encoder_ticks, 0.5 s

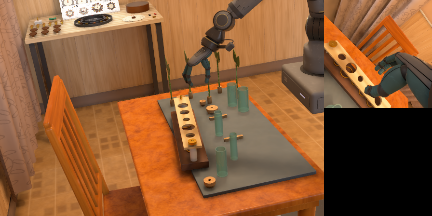R joints -48 19 -47 115 46 18 -37, 520 60 238, 0 1 -100, 100 8 0, 42, tips 13 12 105, 18 66 105, 4 66 106. Torso joints 578. Base. Camera 752 1483 845, -6 -90 -43, -99 12 -11
1497,2266,1509,3361,2569,2257,1629,42,13,12,105,18,66,105,4,66,106,578,0,0,2048

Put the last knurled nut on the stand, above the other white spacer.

1439,2185,1278,3443,2460,2256,1735,42,13,11,104,18,67,105,4,67,105,578,0,0,2048
